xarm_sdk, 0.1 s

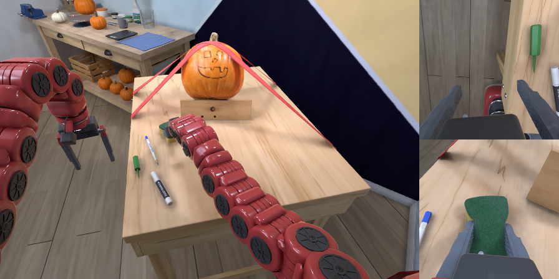R 876 -16 920, 75 17 -64, 22 -98 0, 40. L 670 208 1014, 0 0 -100, 16 -99 0, 80. Camera 166 -17 1486, 73 -16 -66, -21 -98 0
right.set_servo_cartesian([875.6, -16.5, 920.3, 179.6, -50.3, 13.0])
right.set_gripper_position(422)
left.set_servo_cartesian([669.7, 208.5, 1013.7, -179.9, 0.0, 8.9])
left.set_gripper_position(850)

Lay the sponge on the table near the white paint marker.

right.set_servo_cartesian([892.3, -11.9, 917.9, 179.6, -50.0, 12.8])
right.set_gripper_position(402)
left.set_servo_cartesian([671.0, 208.4, 1013.3, -179.8, 0.1, 8.9])
